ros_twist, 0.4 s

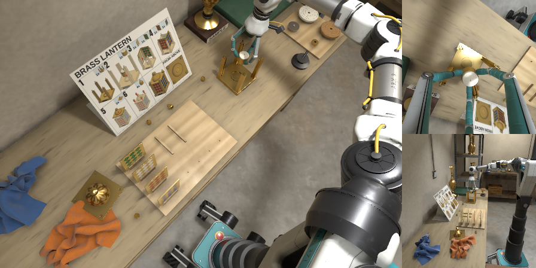R 458 -594 934, 0 9 -100, 15 99 8, 36, tips 0 -23 199, 22 14 199, -21 13 199. Base. Camera 243 101 1808, 16 -34 -93, -80 -60 9

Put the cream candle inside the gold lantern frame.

twist: {linear: {x: -0.001, y: 0.001, z: -0.170}, angular: {x: -0.09, y: 0.09, z: 0.00}}
gripper: {position: 0.022}
thumb: {thumb_x: 0.000, thumb_y: 0.000, thumb_z: 0.000}
index: {index_x: 0.000, index_y: 0.000, index_z: 0.000}
middle: {middle_x: 0.000, middle_y: 0.000, middle_z: 0.000}
cmd_vel: {linear: {x: 0.000, y: 0.000}, angular: {z: 0.000}}
